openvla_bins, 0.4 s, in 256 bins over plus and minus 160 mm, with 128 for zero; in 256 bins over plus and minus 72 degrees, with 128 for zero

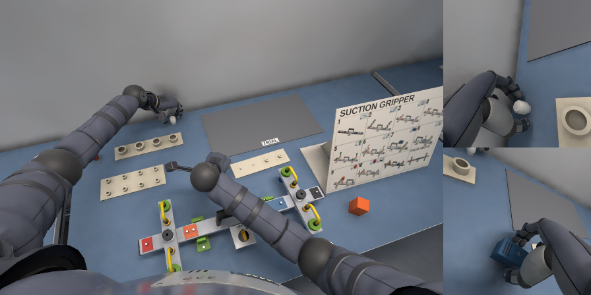R -29 90 729, 0 55 84, 24 -81 53, 50, tips 15 14 124, 23 79 125, 7 79 126, -10 40 66, -22 39 59. L -204 -120 867, -8 48 87, -69 61 -40, 38, tips 15 -20 125, 24 -74 125, 6 -74 125, -10 -40 66, -21 -39 60. Base. Head 6 57. Camera 690, 0 -55 -84

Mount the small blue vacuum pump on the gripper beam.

128 129 129 128 128 128 42 128 131 128 128 123 128 128 123 127 128 128 128 128 128 128 128 128 128 128 128 128 9 128 120 126 128 133 128 128 133 127 128 128 127 128 128 128 128 128 128 128 128
